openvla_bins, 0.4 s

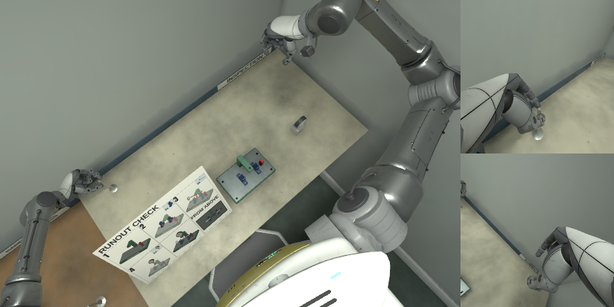R 131 -281 778, 2 32 95, -80 -56 21, 29, tips 13 19 133, 16 82 135, 7 47 80, -11 43 71. L -500 107 1028, 57 11 81, 28 91 -32, 5, tips 16 -35 132, 18 -66 133, 7 -47 78, -11 -44 70. Base. Camera 1118, -2 -33 -94

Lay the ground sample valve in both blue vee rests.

128 128 128 128 128 128 71 128 128 128 128 128 128 128 128 128 128 128 128 128 137 152 128 128 128 30 129 125 128 128 130 129 128 128 128 128 129 127 128 128 128
